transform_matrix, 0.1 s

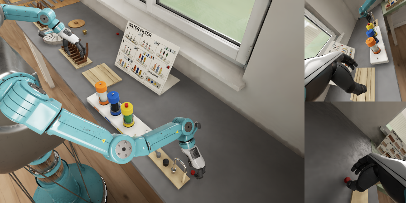R 446 -580 43, 0 0 -100, -29 -96 0, 31, tips 15 24 124, 24 70 126, 6 70 125. L 422 252 234, 0 0 -100, -58 82 0, 62, tips 15 -8 125, 24 -85 126, 6 -85 126. Base. Camera 2 -773 948, 48 49 -73, 71 -70 0
right matrix: 0.958 -0.287 0.002 0.446 -0.287 -0.958 0.000 -0.580 0.002 0.000 -1.000 0.043; gripper: 0.031; thumb: 0.015 0.024 0.124; index: 0.024 0.070 0.126; middle: 0.006 0.070 0.125
left matrix: -0.816 -0.578 0.004 0.422 -0.578 0.816 0.003 0.252 -0.005 0.000 -1.000 0.234; gripper: 0.062; thumb: 0.015 -0.008 0.125; index: 0.024 -0.085 0.126; middle: 0.006 -0.085 0.126
base: 0.000 0.000 0.000

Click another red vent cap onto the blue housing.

right matrix: 0.958 -0.286 0.004 0.445 -0.286 -0.958 -0.002 -0.580 0.004 0.000 -1.000 0.037; thumb: 0.015 0.023 0.124; middle: 0.006 0.071 0.125
left index: 0.024 -0.086 0.126; middle: 0.006 -0.086 0.126
